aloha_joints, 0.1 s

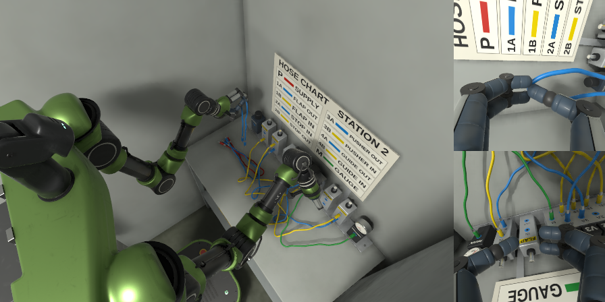R joints -17 27 86 -43 -113 -76, 635 -137 212, 24 0 -97, 17 99 4, 24, tips 0 -21 130, 12 20 130, -12 20 131. L joints 11 9 128 6 -102 -8, 633 290 391, 97 0 -25, -25 0 -97, 0, tips 0 6 130, 12 -5 132, -12 -6 132. Torso joints 732. Base. Camera 212 -380 1277, 22 48 -85, 83 -54 -10
[0.190, 0.160, 2.236, 0.109, -1.776, -0.131, 0.00, 0.000, 0.006, 0.130, 0.012, -0.005, 0.132, -0.012, -0.006, 0.132, -0.294, 0.464, 1.504, -0.759, -1.977, -1.325, 0.19, 0.000, -0.021, 0.130, 0.012, 0.020, 0.130, -0.012, 0.020, 0.131, 0.732, 0.000, 0.000, 0.000]

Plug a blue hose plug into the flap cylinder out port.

[0.190, 0.160, 2.236, 0.109, -1.777, -0.131, 0.00, 0.000, -0.002, 0.124, 0.012, 0.002, 0.127, -0.012, 0.001, 0.127, -0.294, 0.464, 1.503, -0.759, -1.976, -1.325, 0.19, 0.000, -0.021, 0.130, 0.012, 0.020, 0.130, -0.012, 0.019, 0.130, 0.732, 0.000, 0.000, 0.000]
